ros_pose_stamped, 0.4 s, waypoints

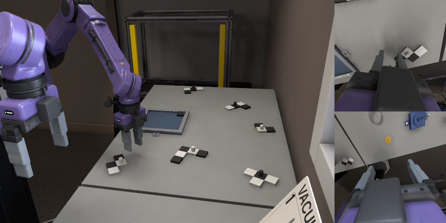R 527 -369 1117, 0 0 -100, 0 -100 0, 94. L 511 31 900, 0 0 -100, -41 -91 0, 36. Base. Camera 909 -754 1423, -30 85 -43, 95 31 -4
right_pose: {position: {x: 0.5268, y: -0.3693, z: 1.1174}, orientation: {x: -1.000, y: 0.000, z: 0.000, w: 0.000}}
right_gripper: {position: 0.0940}
left_pose: {position: {x: 0.5113, y: 0.0313, z: 0.8996}, orientation: {x: 0.978, y: -0.209, z: -0.002, w: 0.000}}
left_gripper: {position: 0.0359}
base: {forward: 0.0000, left: 0.0000, turn_left: 0.000}

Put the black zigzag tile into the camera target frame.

right_pose: {position: {x: 0.5269, y: -0.3691, z: 1.1173}, orientation: {x: -1.000, y: 0.000, z: 0.000, w: 0.000}}
left_pose: {position: {x: 0.4995, y: 0.0049, z: 0.8954}, orientation: {x: 0.978, y: -0.210, z: -0.001, w: 0.001}}
